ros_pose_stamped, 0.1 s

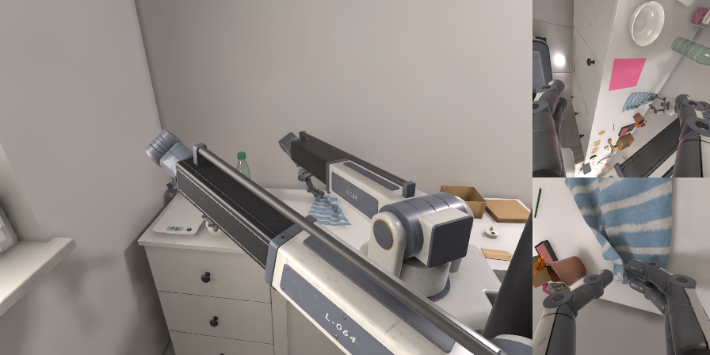R 232 -739 847, -58 10 -81, 77 -24 -58, 18, tips 0 -18 145, 12 16 147, -12 17 146. L 521 -327 1039, -21 -52 -83, 23 -85 47, 126, tips 0 75 145, 12 -74 147, -12 -74 147. Camera 242 363 1478, 18 -87 -46, -98 -18 -5
right_pose: {position: {x: 0.2317, y: -0.7394, z: 0.8473}, orientation: {x: -0.759, y: -0.573, z: 0.212, w: 0.225}}
right_gripper: {position: 0.0178}
right_thumb: {thumb_x: 0.0000, thumb_y: -0.0183, thumb_z: 0.1453}
right_index: {index_x: 0.0115, index_y: 0.0163, index_z: 0.1469}
right_middle: {middle_x: -0.0115, middle_y: 0.0169, middle_z: 0.1463}
left_pose: {position: {x: 0.5212, y: -0.3268, z: 1.0386}, orientation: {x: 0.953, y: 0.084, z: -0.131, w: 0.259}}
left_gripper: {position: 0.1261}
left_thumb: {thumb_x: 0.0000, thumb_y: 0.0751, thumb_z: 0.1455}
left_index: {index_x: 0.0115, index_y: -0.0741, index_z: 0.1465}
left_middle: {middle_x: -0.0115, middle_y: -0.0741, middle_z: 0.1465}

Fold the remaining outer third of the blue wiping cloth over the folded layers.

right_pose: {position: {x: 0.2341, y: -0.7323, z: 0.8725}, orientation: {x: -0.775, y: -0.584, z: 0.165, w: 0.176}}
right_gripper: {position: 0.0177}
right_thumb: {thumb_x: 0.0000, thumb_y: -0.0178, thumb_z: 0.1454}
right_index: {index_x: 0.0115, index_y: 0.0167, index_z: 0.1469}
right_middle: {middle_x: -0.0115, middle_y: 0.0170, middle_z: 0.1462}
